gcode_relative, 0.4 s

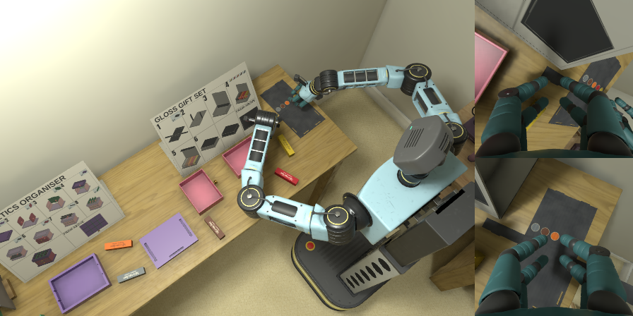R 604 -77 66, 44 24 -87, 47 -88 0, 18, tips 19 -16 131, 19 17 131, -19 17 131, -19 -17 131. L 568 93 61, 25 -32 -91, 56 -72 41, 17, tips 19 17 131, 19 -16 131, -19 -16 131, -19 17 132. Base. Camera -11 643 1515, 34 -23 -91, -59 -81 -2

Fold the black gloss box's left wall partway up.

T1 G91 G1 X0.1 Y2.2 Z-34.4 A0.0 B0.0 C0.0 S17.3
T2 G91 G1 X3.9 Y0.2 Z-30.0 A-0.5 B0.1 C0.0 S17.6
